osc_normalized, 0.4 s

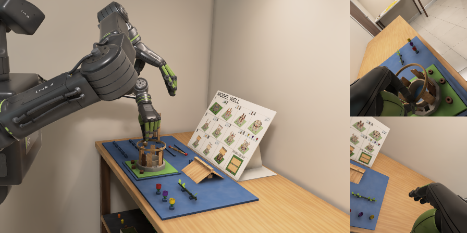R 426 9 393, 0 0 -100, 100 0 0, 96, tips 15 -12 123, 21 106 124, 4 106 125, -13 107 122, -28 104 102. L 449 397 119, 2 -10 -100, -28 95 -10, 0, tips 16 -39 123, 16 -54 125, 7 -45 62, -10 -42 56, -22 -41 51. Base. Camera 330 -1023 601, 16 95 -26, 99 -15 4

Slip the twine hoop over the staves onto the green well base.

[0.000, 0.000, 0.000, 0.000, 0.000, 0.000, -1.00, 0.000, 0.000, 0.000, 0.000, 0.000, 0.000, 0.000, 0.000, 0.000, 0.000, 0.000, 0.000, 0.000, 0.000, 0.000, -0.002, -0.005, -0.041, -0.030, -0.009, -0.001, 1.00, 0.000, 0.000, 0.000, 0.000, 0.000, 0.000, 0.000, 0.000, 0.000, 0.000, 0.000, 0.000, 0.000, 0.000, 0.000, 0.000, 0.000, 0.000]
